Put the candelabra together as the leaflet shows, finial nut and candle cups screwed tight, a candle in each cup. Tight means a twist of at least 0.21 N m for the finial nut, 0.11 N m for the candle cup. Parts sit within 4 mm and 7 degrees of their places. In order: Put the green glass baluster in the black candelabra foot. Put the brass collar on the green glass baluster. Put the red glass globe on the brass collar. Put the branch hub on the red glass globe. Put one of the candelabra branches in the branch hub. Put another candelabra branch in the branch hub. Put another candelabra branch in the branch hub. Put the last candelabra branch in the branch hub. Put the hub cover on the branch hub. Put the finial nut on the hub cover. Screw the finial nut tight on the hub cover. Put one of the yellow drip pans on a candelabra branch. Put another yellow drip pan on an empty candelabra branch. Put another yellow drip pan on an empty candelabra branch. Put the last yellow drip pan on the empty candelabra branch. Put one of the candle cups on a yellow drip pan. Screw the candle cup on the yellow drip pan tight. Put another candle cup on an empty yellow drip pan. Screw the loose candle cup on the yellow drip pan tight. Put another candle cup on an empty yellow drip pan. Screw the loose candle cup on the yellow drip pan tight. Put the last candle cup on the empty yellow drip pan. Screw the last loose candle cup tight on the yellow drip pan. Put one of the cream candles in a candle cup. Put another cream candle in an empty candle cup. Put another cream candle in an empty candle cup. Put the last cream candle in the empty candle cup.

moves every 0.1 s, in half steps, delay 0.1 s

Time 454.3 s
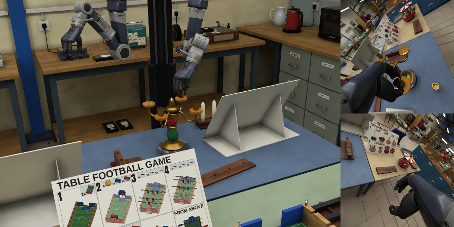C522 R384607698500600500452500412043t515517624i524576625m507576625r490541566l479539559e432615750 L509641653499600500566500575020t516470624i523435625m506437624r490458556l478458551e524613743

L497498503501540502500
L499498503501542502500
L499498503500540500500
L499498503502530499500t498480493i499511497
L499498503502520499500
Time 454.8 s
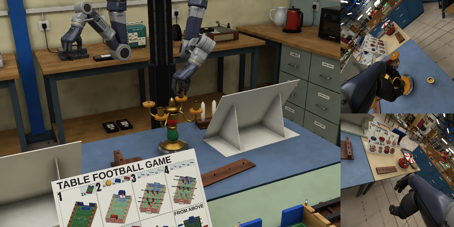C522 R384607698500600500452500412043t515517624i524576625m507576625r490541566l479539559e432615750 L509641653499600500590501543019t518470624i523434625m506437624r490457556l478458551e522611734

L499498503500516500500
L499498503500514500500t495480493
L499498503500514500500
L501498502500498500500
hold
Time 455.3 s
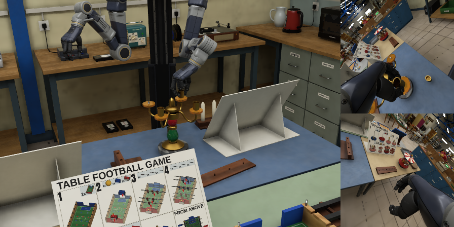C522 R384607698500600500452500412043t515517624i524576625m507576625r490541566l479539559e432615750 L509641653499600501595501532019t518470624i523435625m506437624r490457556l478458551e521610729

Lt494480493i499511497
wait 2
Lt496484495i499509498m500504499
Lt498494498i500503499m500502499
Lt500501500i500499500m500499500
Lt500502500i500498500m500498500
Lt500503500i500497500m500497500
Lt500503500i500496500m500496500
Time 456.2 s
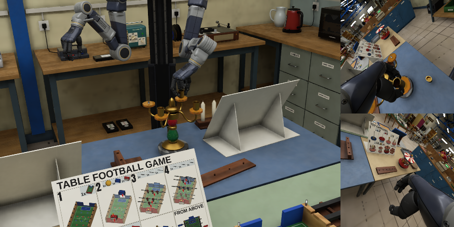C522 R384607698500600500452500412043t515517624i524576625m507576625r490541566l479539559e432615750 L509640653499600501594501535023t517473624i524433625m505436624r490457556l478458551e521610730

Lt499510500i500491500m500491500r500501504l500500502
Li500493500m501491501l500501503
Lt499506500r500503504l501502506
Lt499502500r500501505l501501504
R505500502 L501498504m500499500r500501505l500500503
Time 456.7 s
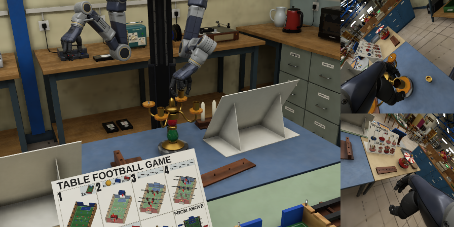C522 R384607698500600500452500412043t515517624i524576625m507576625r490541566l479539559e432615750 L509640653499600501594501535042t516482624i524424625m506425625r490459560l478460555e521610730

R528504495500496500500 L501478504m500499500r500499503l500500502
R558510488500492500500 L501456504r500500502
R580526484500492500500 L512452508500490500500
R592542481500492500500 L525458516500476500500r500500501l501500501
R595552480500492500500 L538464526500468500500
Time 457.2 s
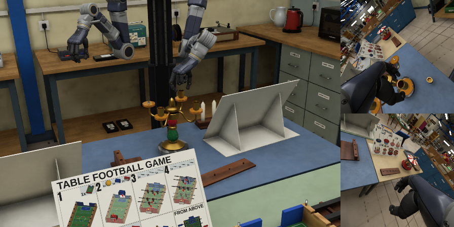C522 R394610695500600501456500410043t515517624i524576625m507576625r490541566l479539559e436615760 L509633654499600501593500537044t515483624i524424625m506424625r490460565l478460558e521609729

R592556481498492501500 L548470531500466500500l500501501
R589558480497492499500 L551472532500466500500l500501501
R588560478499492498500 L553472531500466500500
R588562478500492500500 L555474532500466500500
R587562481498492501500 L558476533502466499500
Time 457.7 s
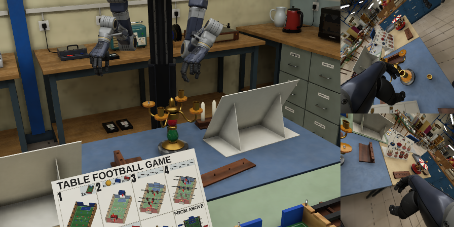C522 R420626689500600501463501407043t515517624i524576625m507576625r490541566l479539559e438610782 L522625661499600500576501565044t515483624i524424625m506424625r490460566l478461560e524612737

R586560484497492499500 L559476537502466499500
R586560484499492498500 L560476539500464500500
R585562482500492500500 L558476540500464500500
R584562480500494500500 L558476540500466500500
R584562480499494498500 L560478539502466499500
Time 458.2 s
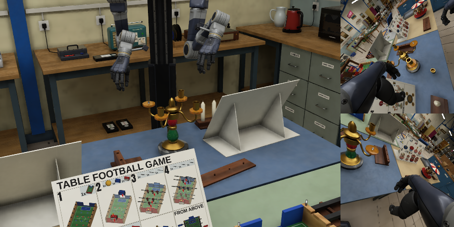C522 R444643684499600500470500405043t515517624i524576625m507576625r490541566l479539559e433609783 L538618671499600500550501586044t515483624i524424625m506424625r490460566l478461560e529614745

R584562480499492498500 L561478536502466499500
R583562481500492500500 L561478536499466498500
R583564481500492500500 L559480537499464498500e497500499
R583564481499494498500 L559480537502464499500e494498490
R581562481499494498500 L558480538502466499500e496498484
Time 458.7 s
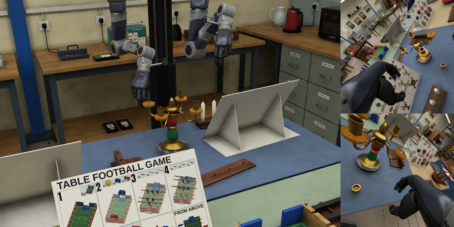C522 R467661678499600501477501403043t515517624i524576625m507576625r490541566l479539559e429614769 L555612681500600499519501598044t515483624i524424625m506424625r490460566l478461560e530615748

R575558484499492498500 L559482537500466500500
R570554486499492498500 L557486536500466500500
R561548487499494498500 L554486535502466499500
R551540489500494500500 L552488534502466499500
R540532493500494500500 L547490531500466500500
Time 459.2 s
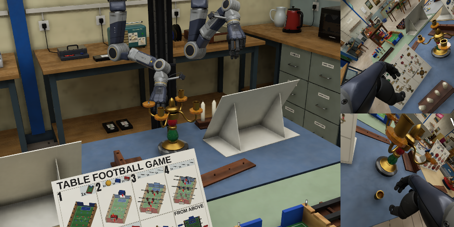C522 R487677673500600500483500401043t515517624i524576625m507576625r490541566l479539559e430615747 L571608690499600500486500599044t515483624i524424625m506424625r490460566l478461560e530614742

R530524495499496498500 L542492526499470498500
R516512498 L535496523501474497500
L524500518502478499500
L516502513500482500500
L510504509499486498500
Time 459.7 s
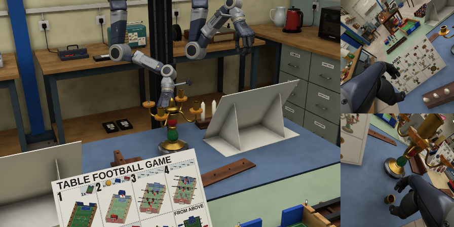C522 R495683671500600500486500401043t515517624i524576625m507576625r490541566l479539559e432614739 L582606696500600500462500592044t515483624i524424625m506424625r490460566l478461560e530614739

hold
L500500504
L499500503500500500500
hold
hold
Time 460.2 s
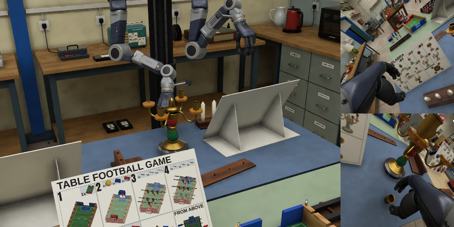C522 R494683671500600500486500401043t515517624i524576625m507576625r490541566l479539559e432614739 L584607697500600500454500589044t515483624i524424625m506424625r490460566l478461560e530614742

hold
L497498503
R497500503500498500500 L495498504
hold
hold
hold
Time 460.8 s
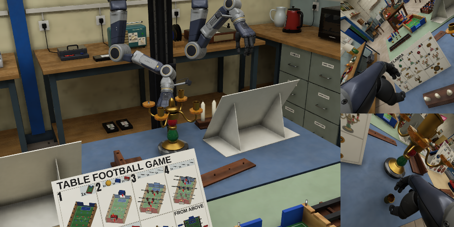C522 R494683671500600500487500401043t515517624i524576625m507576625r490541566l479539559e432614739 L584607697500600500454500589044t515483624i524424625m506424625r490460566l478461560e530614743

R500516500
R502532499
R500534500
R500530500
R500524500
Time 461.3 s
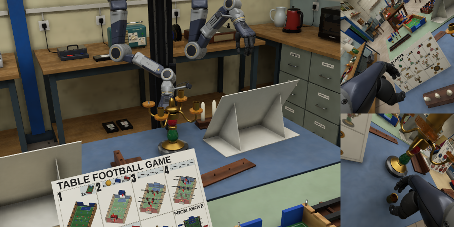C522 R495687671500600500487500401043t515517624i524576625m507576625r490541566l479539559e433613737 L584607697500600500454500589044t515483624i524424625m506424625r490460566l478461560e530614743

R499518503
R499510503
hold
hold
hold
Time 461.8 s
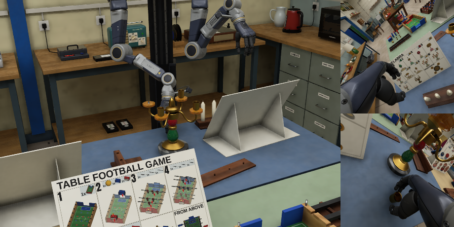C522 R495693671500600500487500401043t515517624i524576625m507576625r490541566l479539559e435613735 L584607697500600500454500589044t515483624i524424625m506424625r490460566l478461560e530614743

Rt500508500i500492500m500492500
Rt500512500i500489500m500488500
Ri500489500m500488500
Rt500510500i500490500
Rt500497500i500496500m500499500
Rt500502500i499500500m499497499
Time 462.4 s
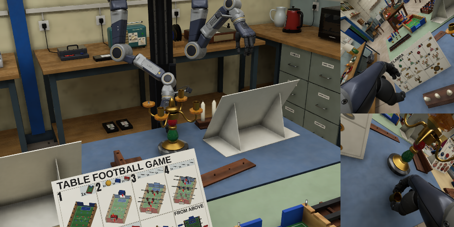C522 R495692671500600500487500401022t515527625i524564626m507565626r490541566l479539559e435613735 L584607697500600500454500589044t515483624i524424625m506424625r490460566l478461560e530614743

Rt501509497i499498498m499494497r500500498l500500499
Rt501513497i499497499r500500497l501500497
R499486503i500496499
R499464503t501512497i499494499m500493498r500500497l501501497
R498440507r500500497
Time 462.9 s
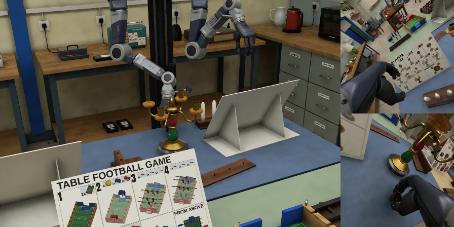C522 R495690671500600500487500401021t515528624i524564625m506564625r490540563l479540557e434613736 L584607697500600500454500589044t515483624i524424625m506424625r490460566l478461560e530614743

R498422516500498500500t501513497i499493498m500492498l500500498
R496410523500496500500t501515496i499493498m500492497r500500497l500500498 L497498503
R492404529500492500500t501517495i499492497m500491496l500500498
R489400526498490501500r499500497l500501498
R488400520500488500500m500491497l500501498
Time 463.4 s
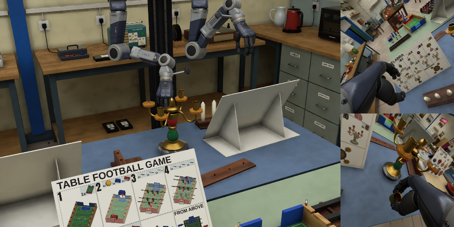C522 R494667676500600500491500400020t515528624i524563625m506563625r491540559l479540553e430615746 L584607697500600500454500589044t515483624i524424625m506424625r490460566l478461560e530614743

R487402510501486502500
R481402496501482502500i499493498r500501499l500501499
R476404483500478500500
R471408469500474500500
R467420455500470500500r500501499
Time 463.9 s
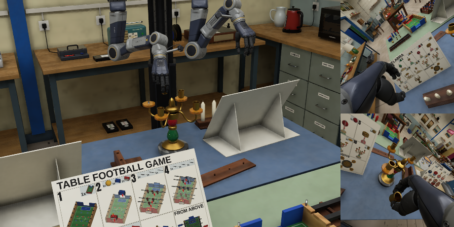C522 R489641675500600500508500400020t515528624i524563625m507563626r490541557l478542551e429615750 L584607697500600500454500589044t515483624i524424625m506424625r490460566l478461560e530614743

R465432438500468500500e493492443
R460448425500466500500
R457466418500466500500r500501499
R462482420500466500500
R466494425500470500500
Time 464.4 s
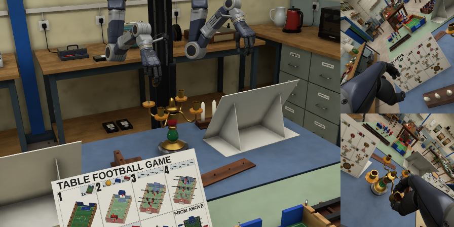C522 R479626655500600500538500408020t515528624i524563625m507563626r490542556l478542551e427613735 L583607697500600500454500589044t515483624i524424625m506424625r490460566l478461560e530614743

R471506436499474498500
R476514449497476499500
R482520464497482499500
R489524478498486501500
R494520490500490500500
